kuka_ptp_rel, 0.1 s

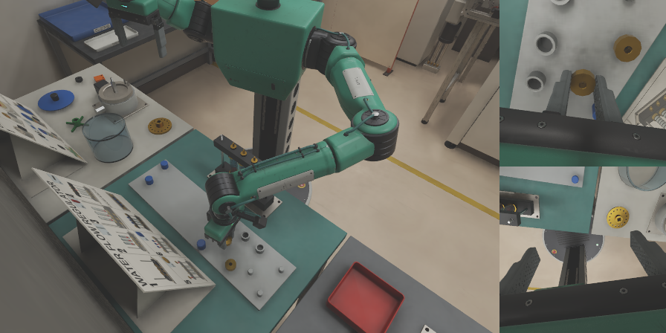R joints 136 39 -98 101 -51 103 -115, 472 -170 411, 0 0 -100, 0 -100 0, 110. L joints 95 29 -105 79 97 -79 132, 689 168 46, 0 0 -100, 99 -11 0, 27. Torso joints 595. Camera 1052 388 826, -60 -26 -75, -42 91 2

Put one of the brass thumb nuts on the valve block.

R: PTP_REL {A1 0.05, A2 -0.07, A3 0.03, A4 -0.12, A5 0.06, A6 0.08, A7 -0.01}
L: PTP_REL {A1 2.25, A2 0.33, A3 -0.28, A4 2.37, A5 1.43, A6 -0.79, A7 0.97}
L: GRIP(0.2)
SET_torso({t1 -0.9})
